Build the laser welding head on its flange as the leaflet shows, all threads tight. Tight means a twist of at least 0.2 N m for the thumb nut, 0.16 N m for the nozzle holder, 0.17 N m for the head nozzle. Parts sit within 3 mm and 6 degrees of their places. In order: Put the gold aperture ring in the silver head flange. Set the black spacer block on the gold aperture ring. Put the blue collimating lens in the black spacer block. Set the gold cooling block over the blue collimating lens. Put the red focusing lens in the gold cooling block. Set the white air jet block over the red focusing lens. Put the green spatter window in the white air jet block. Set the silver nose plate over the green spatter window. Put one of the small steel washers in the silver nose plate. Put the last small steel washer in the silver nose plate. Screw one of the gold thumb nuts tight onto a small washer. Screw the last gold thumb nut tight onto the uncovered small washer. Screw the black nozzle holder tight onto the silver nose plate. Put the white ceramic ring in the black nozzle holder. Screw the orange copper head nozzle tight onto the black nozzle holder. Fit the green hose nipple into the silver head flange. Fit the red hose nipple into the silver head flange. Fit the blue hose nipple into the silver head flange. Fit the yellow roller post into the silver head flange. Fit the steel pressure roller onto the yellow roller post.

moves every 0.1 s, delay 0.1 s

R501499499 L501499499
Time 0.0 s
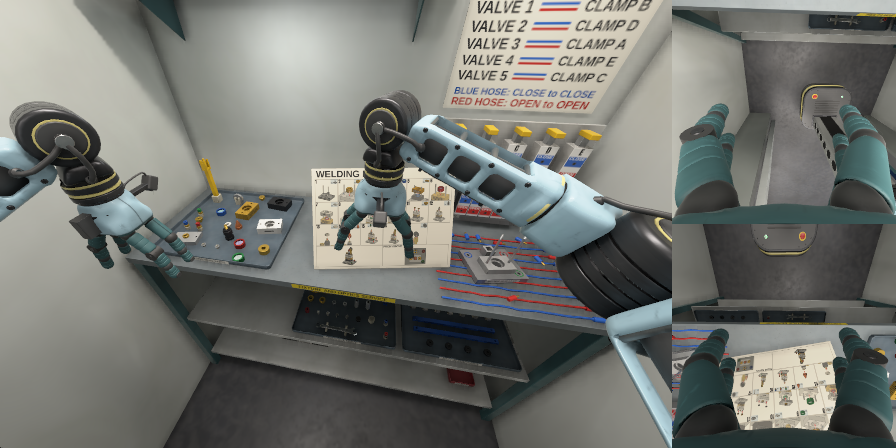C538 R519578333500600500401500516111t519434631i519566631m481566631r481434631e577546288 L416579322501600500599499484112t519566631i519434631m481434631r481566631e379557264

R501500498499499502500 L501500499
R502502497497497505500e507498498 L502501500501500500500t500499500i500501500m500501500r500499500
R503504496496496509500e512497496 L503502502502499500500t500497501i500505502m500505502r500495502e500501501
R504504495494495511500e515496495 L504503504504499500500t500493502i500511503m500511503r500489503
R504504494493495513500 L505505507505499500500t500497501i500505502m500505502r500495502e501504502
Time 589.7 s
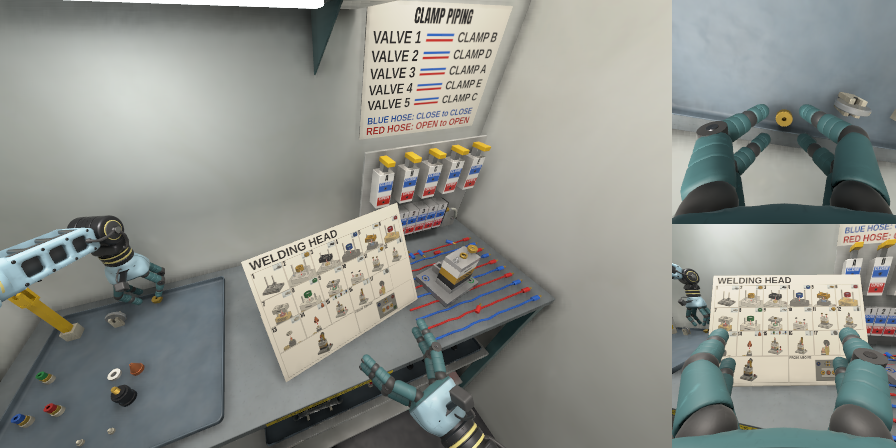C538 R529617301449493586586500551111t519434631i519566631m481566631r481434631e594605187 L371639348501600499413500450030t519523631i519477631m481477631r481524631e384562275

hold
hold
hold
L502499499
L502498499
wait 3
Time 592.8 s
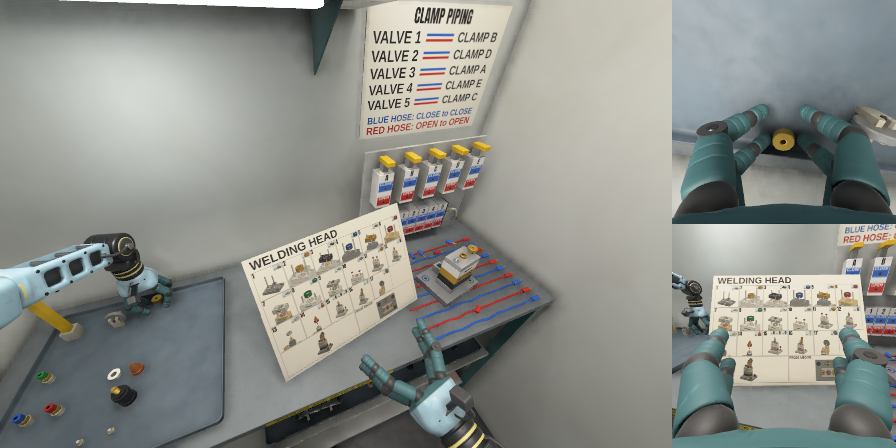C538 R529617301449493586586500551111t519434631i519566631m481566631r481434631e594605187 L371651347500600499414499450022t519520630i519481630m481481630r481520630e386566278

Lt500497501i500503501m500503501r500497501
Lt500497501i500502501m500498501r500503501
Lt500496501i500503501m500498500
Lt500495500i500504500r500502500
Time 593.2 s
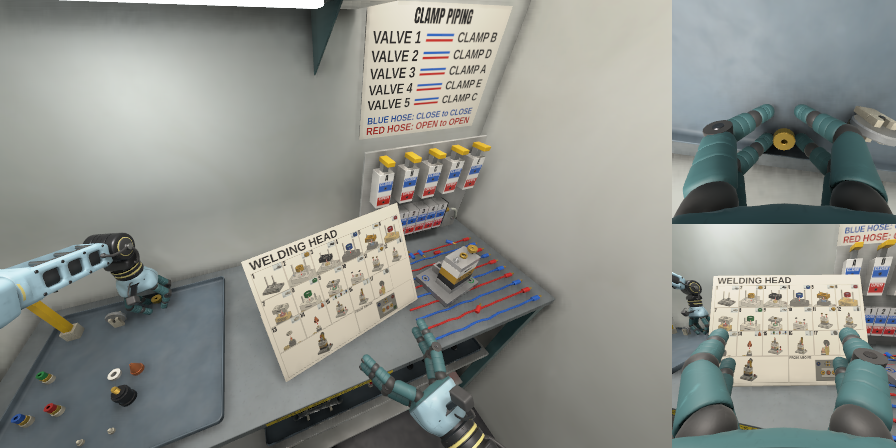C538 R529617301449493586586500551111t519434631i519566631m481566631r481434631e594605187 L371651347500600499413499450016t519516631i519484631m481479631r481522631e386566277

L501499499t500495500i500504500
Lt500494500i500505500
Lt500495500i500504500
Lt500495500i500504500
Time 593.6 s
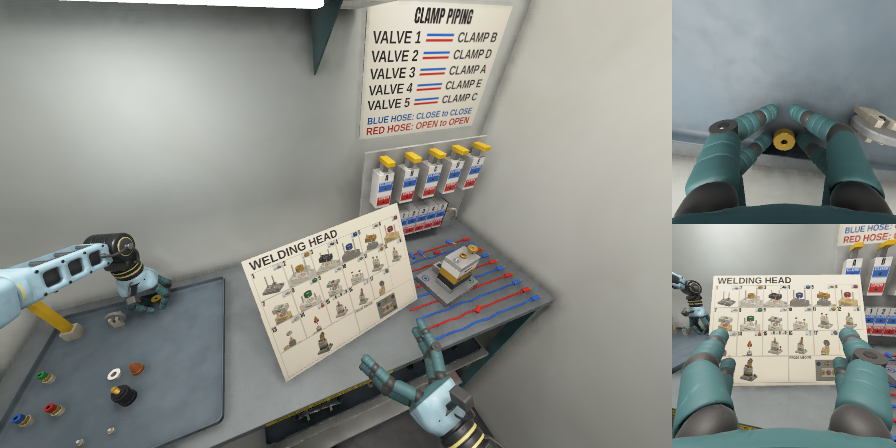C538 R529616301449493586586500551111t519434631i519566631m481566631r481434631e594605187 L371651347500600499413499450006t519510631i519488631m481479631r481522631e386566277

Lt500495500i500505500
Lt500495500
Li500505500
Lt500498499i500502499m500502499r500497499
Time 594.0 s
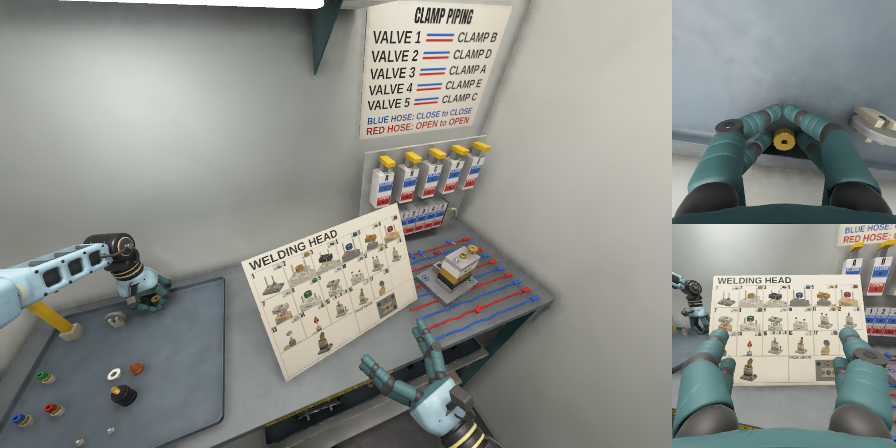C538 R529617301449493586586500551111t519434631i519566631m481566631r481434631e594605187 L371651347500600499413499450000t519505632i519492632m481479631r481522631e386566277

Lt500493496i500510495m500511497r500488497
Lt500499499i500504499m500504500r500495500
Li500502499m500500501r500499500
Lt500494497i500510495m500508497r500492497
Lt500488494i500518491m500517493r500483493
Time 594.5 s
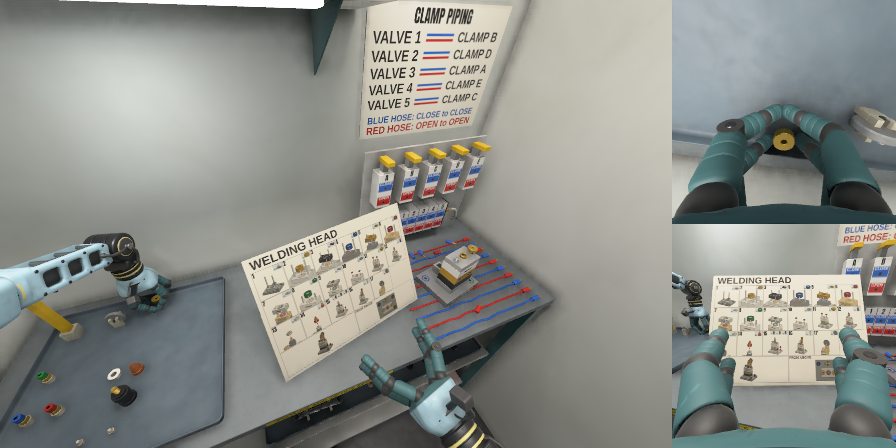C538 R529617301449493586586500551111t519434631i519566631m481566631r481434631e594605187 L371651347500600499413499450000t519506631i519492631m481480631r481519631e386566277

Lt500485492i500522488m500522491r500478491
Lr500479491
hold
hold
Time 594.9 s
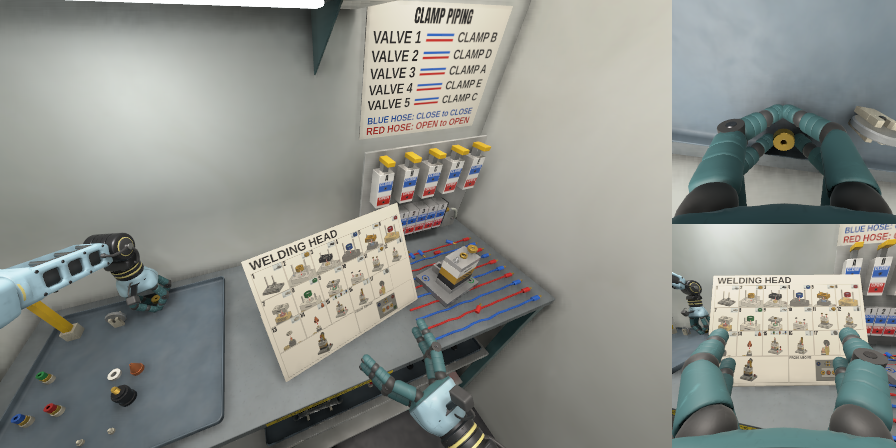C538 R529616301449493586586500551111t519434631i519566631m481566631r481434631e594605187 L371651347500600499413499450000t519504630i519494630m481482630r481518630e386566277

hold
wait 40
L501496499
L501493499
L501488498500501501500
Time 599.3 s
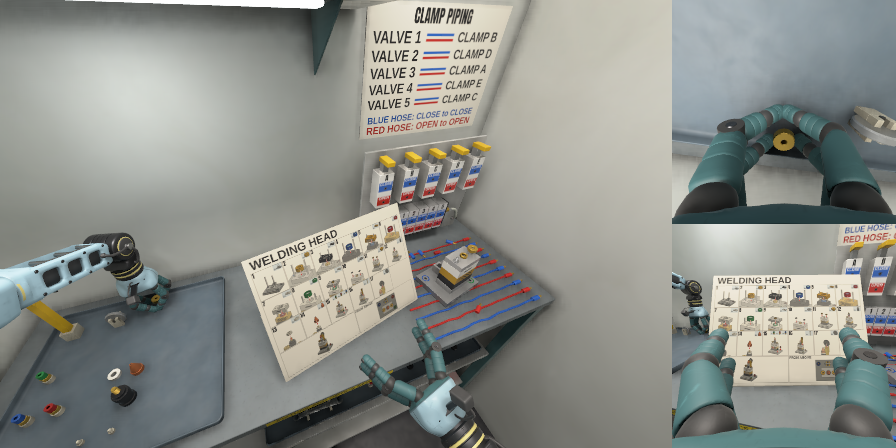C538 R529617301449493586586500551111t519434631i519566631m481566631r481434631e594605187 L371650347500600499413499450000t519504630i519494630m481482630r481518630e386566277

L501484497500502501500
L501480497500503500500
L502476497500503500500
L505472495500504500500
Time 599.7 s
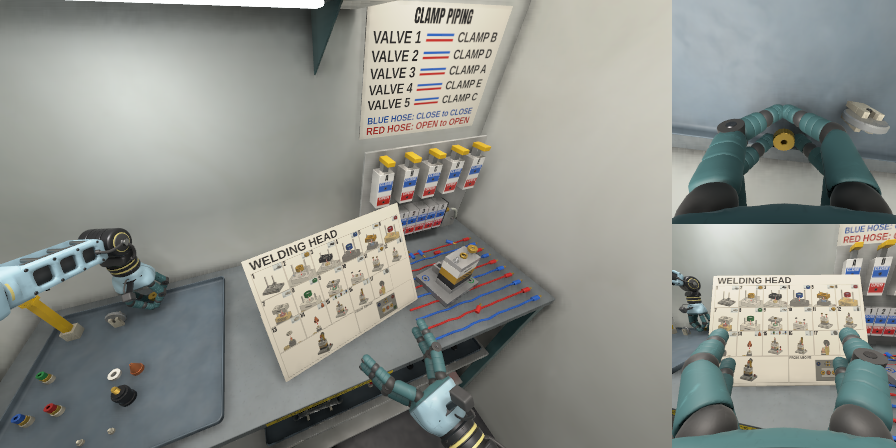C538 R529617301449493586586500551111t519434631i519566631m481566631r481434631e594605187 L371645346499600499412499452000t519504630i519494630m481482630r481518630e384564275

L507470492500505500500
L510469488500505500500
L512470484500505500500
L515472482500505500500
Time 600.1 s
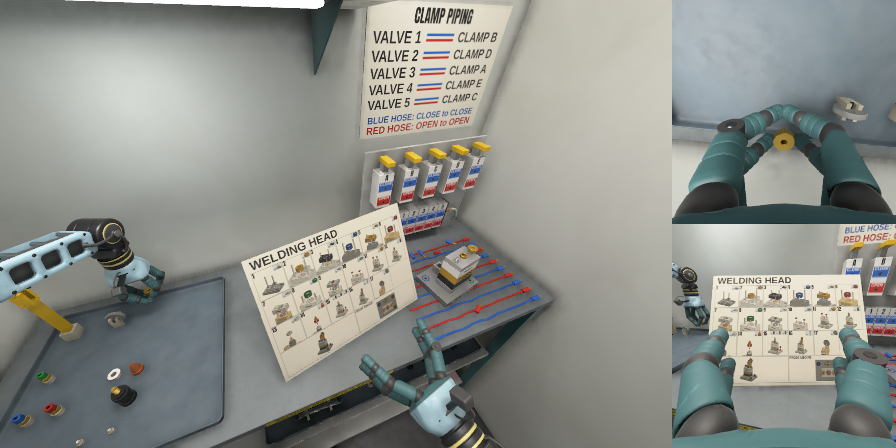C538 R529617301449493586586500551111t519434631i519566631m481566631r481434631e594605187 L374636343499600500410499457000t519504630i519494630m481482630r481518630e381560269

L518473480499505500500
L519474480499505499500
L519475481499505499500
L514481486
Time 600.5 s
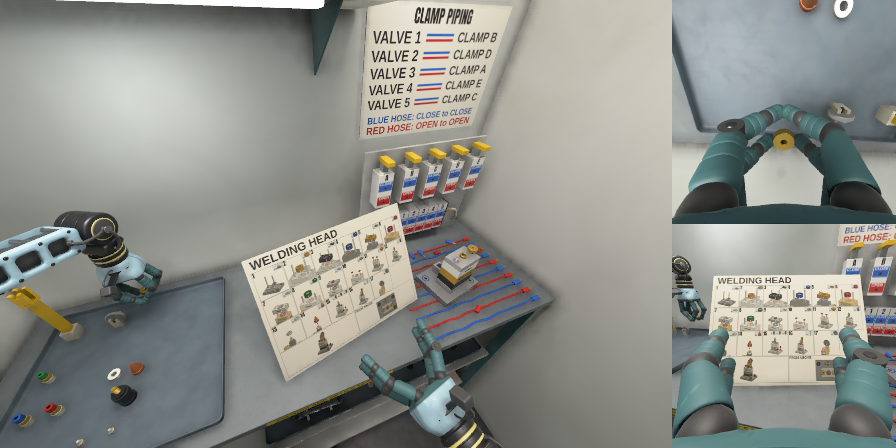C538 R529617301449493586586500551111t519434631i519566631m481566631r481434631e594605188 L379628338499600500408499462000t519504630i519494630m481482630r481518630e378558262

L509489491
hold
hold
L501499498500500500500
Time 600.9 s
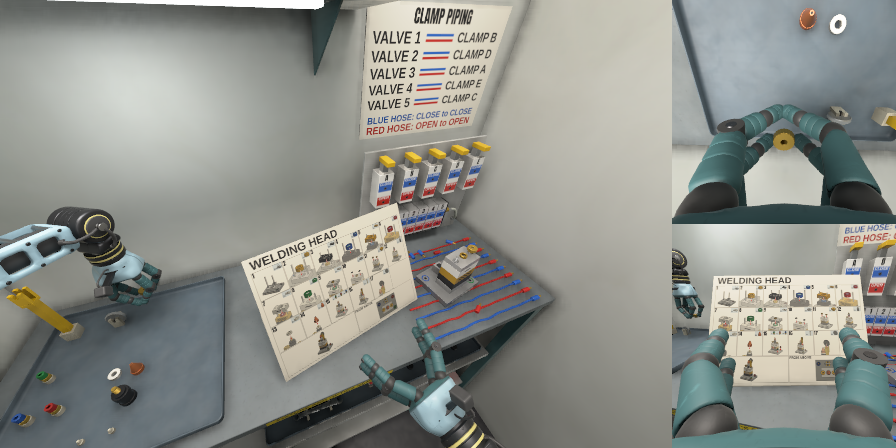C538 R529617301449493586586500551111t519434631i519566631m481566631r481434631e594605188 L381625336499600499407499463000t519504630i519494630m481482630r481518630e378558260

hold
hold
hold
hold
L507491494500502500500
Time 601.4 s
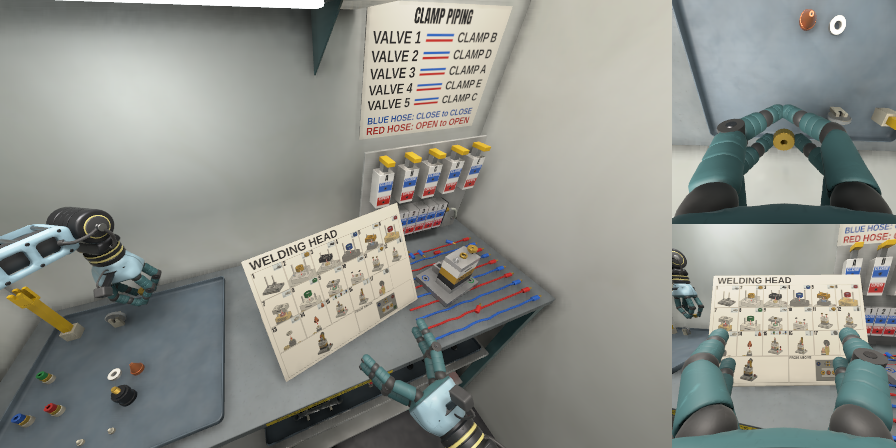C538 R529617301449493586586500551111t519434631i519566631m481566631r481434631e594605188 L381625336499600499407499463000t519504630i519494630m481482630r481518630e378558260

L513484488500503500500
L518478483500504500500
L519475481500505500500
L519475480500505500500
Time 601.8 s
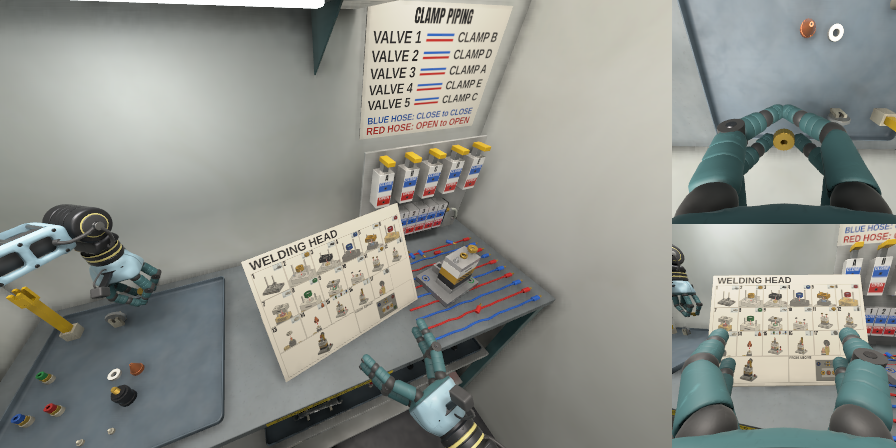C538 R529617301449493586586500551111t519434631i519566631m481566631r481434631e594605187 L384621332499600499406499466000t519504630i519494630m481482630r481518630e377557256

L520475479500505500500
L521475479499505500500
L521474479499505500500
L521474479499505500500
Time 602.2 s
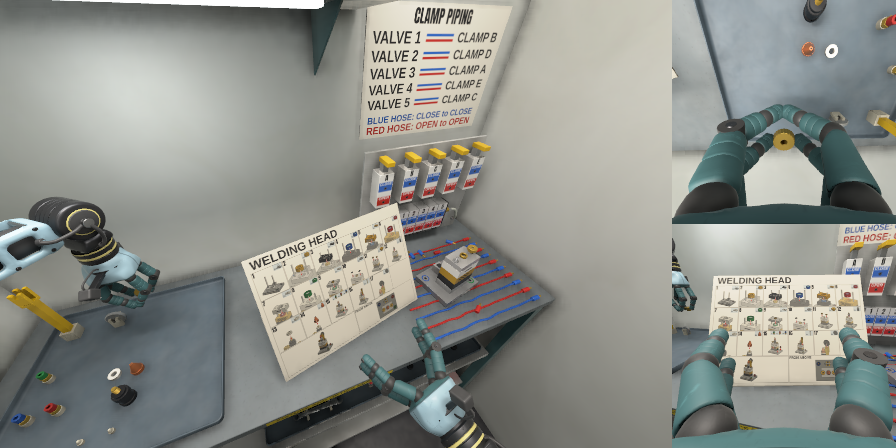C538 R529617301449493586586500551111t519434631i519566631m481566631r481434631e594605188 L390613327499600500404499471000t519504630i519494630m481482630r481518630e376556251

L521475479499505499500
L521476479499506499500
L521477480499506500500
L523479481500505500500e499503492
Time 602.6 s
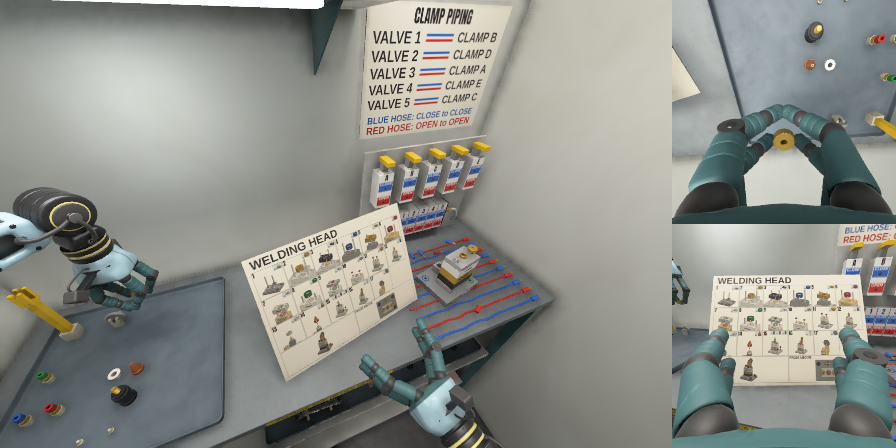C538 R529617301449493586586500551111t519434631i519566631m481566631r481434631e594605188 L397606320499600499403499477000t519504630i519494630m481482630r481518630e375556247

L525482482500505500500
L528485482499505500500
L530486483499505499500
L532488483499505499500
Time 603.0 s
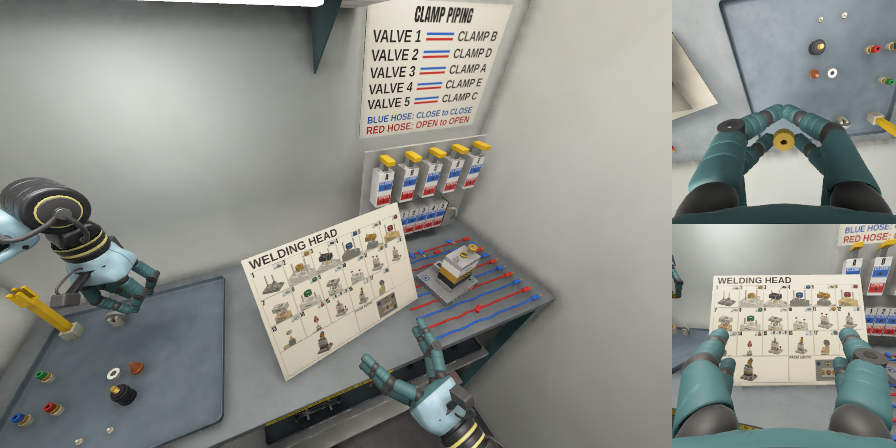C538 R529616301449493586586500551111t519434631i519566631m481566631r481434631e594605188 L405599314499600499402499483000t519504630i519494630m481482630r481518630e375556245

L532490484499505499500
L532490484499505500500
L532489485500506500500
L533489485500506500500
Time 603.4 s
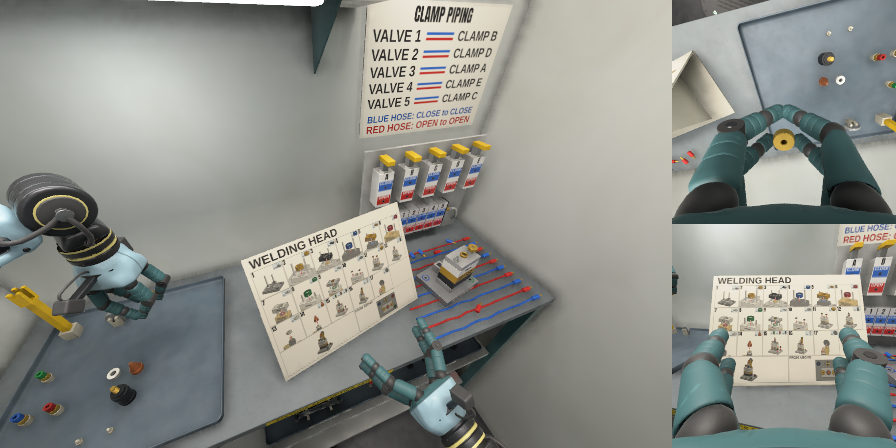C538 R529616301449493586586500551111t519434631i519566631m481566631r481434631e594605188 L414596310499600499401499487000t519504630i519494630m481482630r481518630e375555247

L533489485500505499500
L533489484499505499500
L533489483499505499500
L533490483499505499500
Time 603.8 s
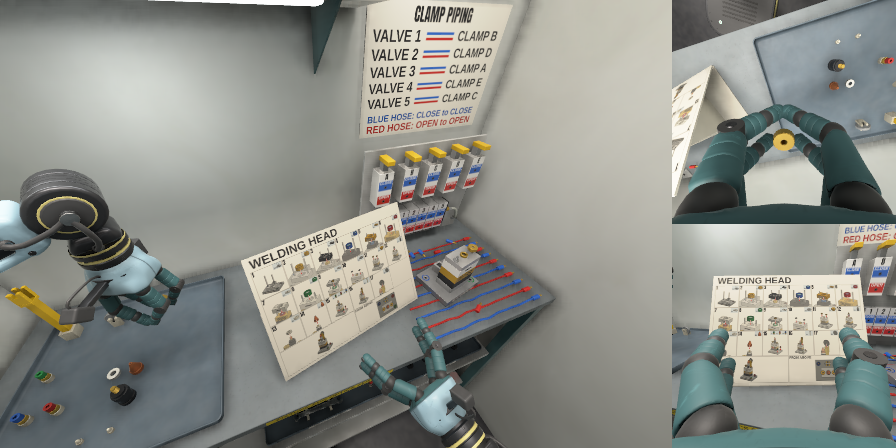C538 R529616301449493586586500551111t519434631i519566631m481566631r481434631e594605188 L424593306499600499400499493000t519504630i519494630m481482630r481518630e376555250

L532490484500505500500
L532491485500505500500
L533492487500505500500
L534494490499505499500e507494527
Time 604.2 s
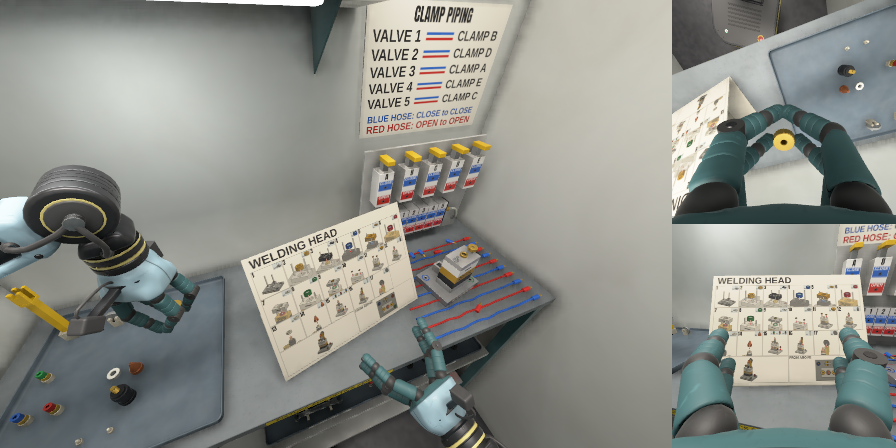C538 R529616301449493586586500551111t519434631i519566631m481566631r481434631e594605188 L434590301499600499400499498000t519504630i519494630m481482630r481518630e377554257

L534495493499505499500
L535498496499506499500
L535500499500506499500e513493535
Re500501500 L536502503500505499500
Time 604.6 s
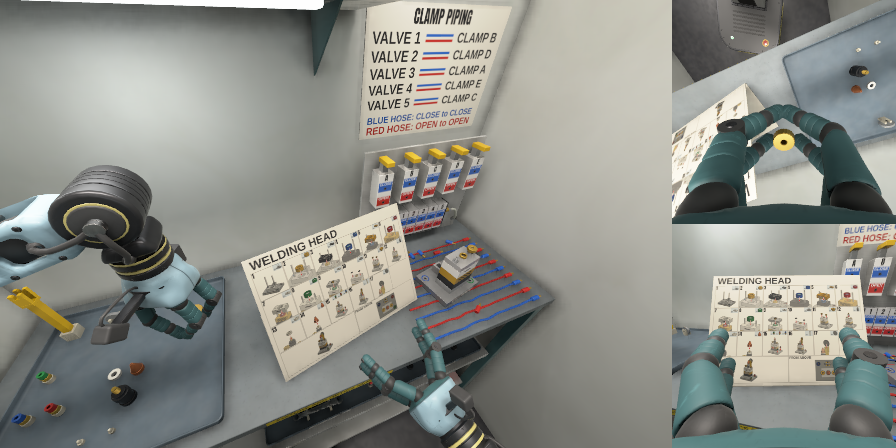C538 R529617301449493586586500551111t519434631i519566631m481566631r481434631e594605188 L444590299499600498400499504000t519504630i519494630m481482630r481518630e380553267

L536503505500505499500e519492537
Re501504500 L536503507500505500500
L537502508500505500500e524490536
Re501504500 L537504508500505500500
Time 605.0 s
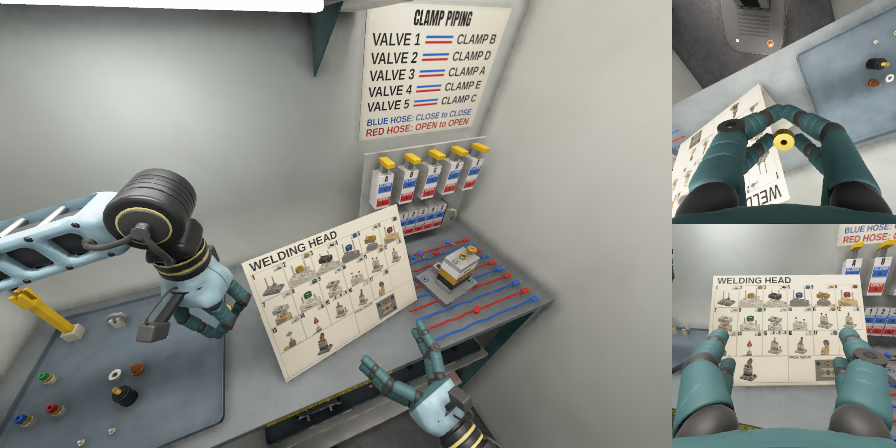C538 R529617301449493586586500551111t519434631i519566631m481566631r481434631e594606188 L456592301499600498401499510000t519504630i519494630m481482630r481518630e386553279

L536503508500505499500e526492532
L536503507501505499500
L536504506501505499500
L536505506501505499500
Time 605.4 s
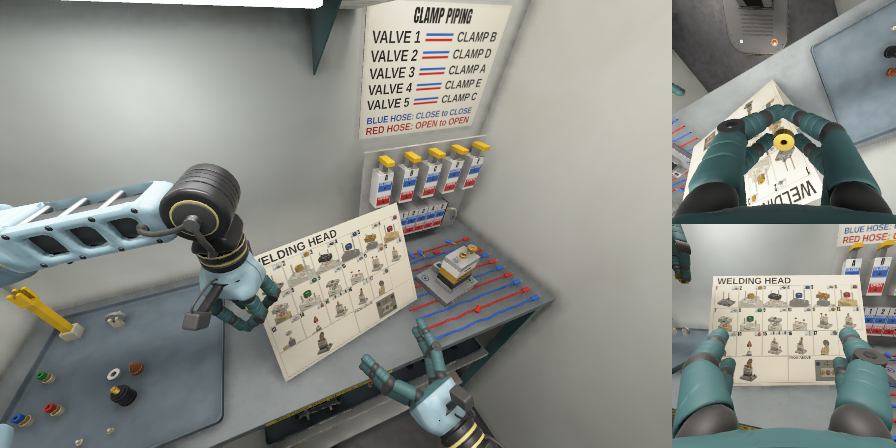C538 R529617301449493586586500551111t519434631i519566631m481566631r481434631e594605188 L467592304499600498401499515000t519504630i519494630m481482630r481518630e395550290

L536505507500505499500
L535506508500505499500
L534506509500505499500
L531509511500505499500
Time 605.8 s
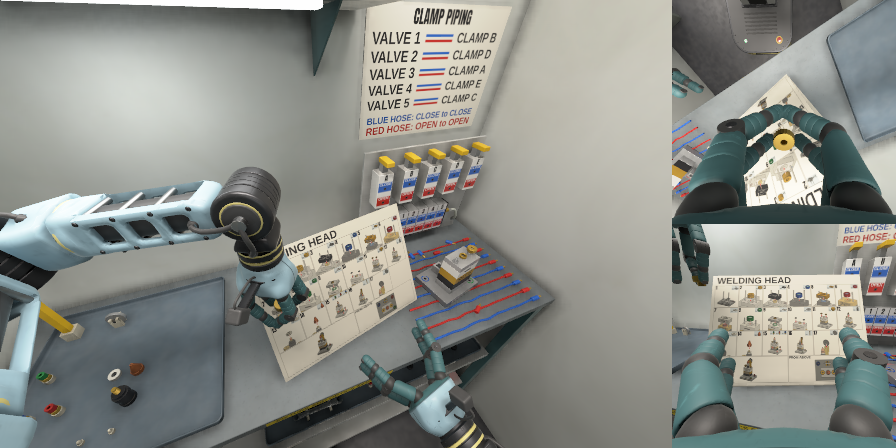C538 R529617301449493586586500551111t519434631i519566631m481566631r481434631e593605187 L478594306499600498402499521000t519504630i519494630m481482630r481518630e405550298

L529512513501505500500
L527515515501505500500
L526517516501505499500
L524518517501506499500
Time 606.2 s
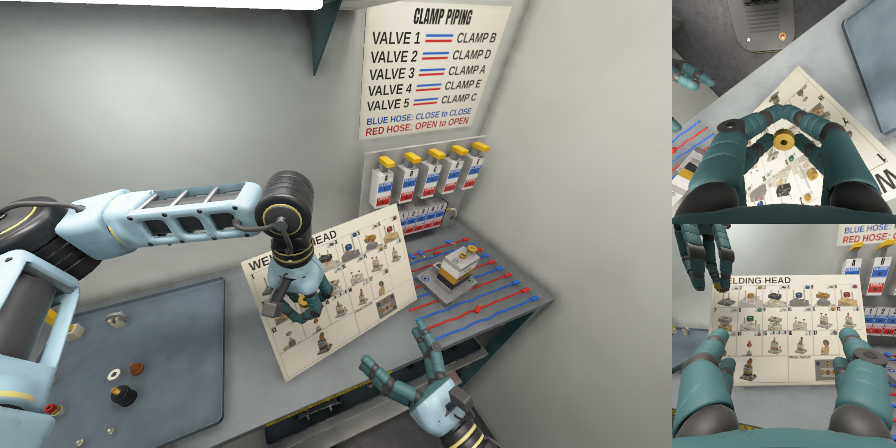C538 R529617301449493586586500551111t519434631i519566631m481566631r481434631e593605187 L487598311498600498403499526000t519504630i519494630m481482630r481518630e413551303

L523519518501505499500
L523519518500505499500
L523518518500505499500
L521517517500505499500
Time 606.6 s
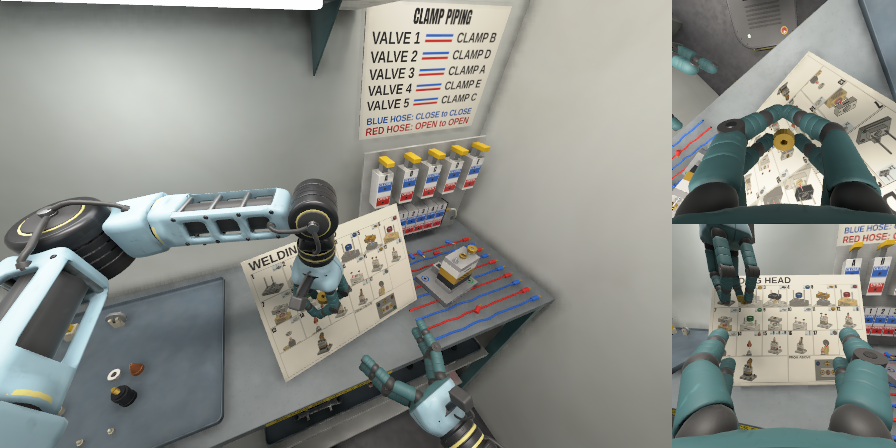C538 R529617301449493586586500551111t519434631i519566631m481566631r481434631e593605187 L495604317499600497405500531000t519504630i519494630m481482630r481518630e421554306

L519515515501504500500
L516513513501504500500
L513512510
L509509508501502499500
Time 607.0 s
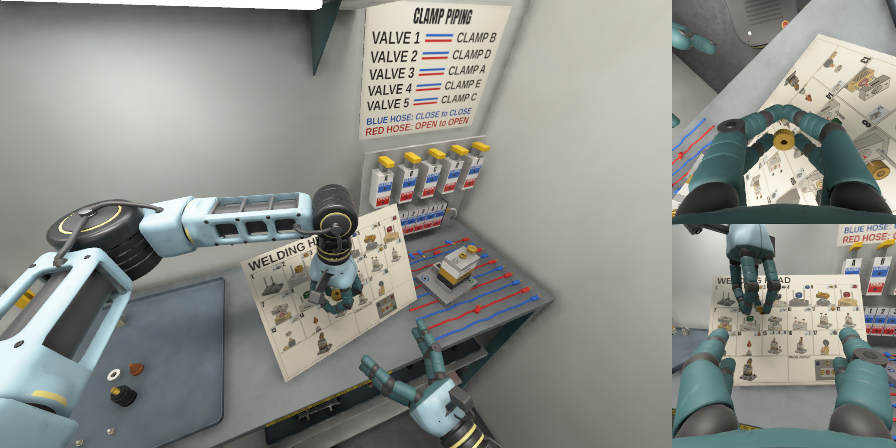C538 R529617301449493586586500551111t519434631i519566631m481566631r481434631e593605187 L501609322498600497407499536000t519504630i519494630m481482630r481518630e427556308

L507507505501502499500
hold
hold
L500500500
